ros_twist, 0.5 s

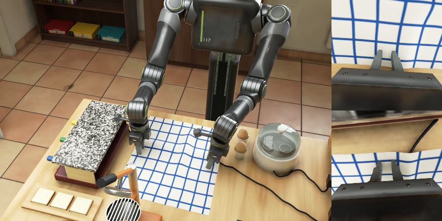R 682 -225 929, 0 0 -100, -100 -1 0, 22. L 684 58 930, -1 -20 -98, -100 0 1, 22. Camera 1641 159 2025, -73 -21 -66, -27 96 -1

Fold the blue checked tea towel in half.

right_twist: {linear: {x: -0.002, y: 0.000, z: -0.019}, angular: {x: 0.00, y: 0.00, z: 0.00}}
right_gripper: {position: 0.022}
left_twist: {linear: {x: -0.002, y: 0.000, z: -0.019}, angular: {x: 0.00, y: 0.00, z: 0.00}}
left_gripper: {position: 0.022}
